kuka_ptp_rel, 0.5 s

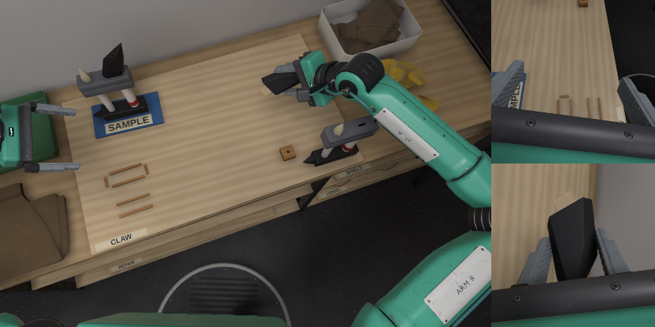R joints 99 52 -89 101 -76 51 -87, 671 -167 307, 40 60 -69, 55 44 71, 51. L joints 54 78 -31 118 124 -70 137, 487 291 347, 23 -76 -61, -97 -20 -12, 110. Torso joints 604. Base. Camera 213 -83 1002, 33 1 -94, 3 -100 0

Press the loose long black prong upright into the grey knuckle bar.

R: PTP_REL {A1 -1.50, A2 17.22, A3 4.87, A4 11.23, A5 -0.49, A6 0.08, A7 -22.19}
R: GRIP(41.0)
L: PTP_REL {A1 0.03, A2 -0.07, A3 -0.03, A4 -0.06, A5 -0.04, A6 -0.04, A7 0.01}
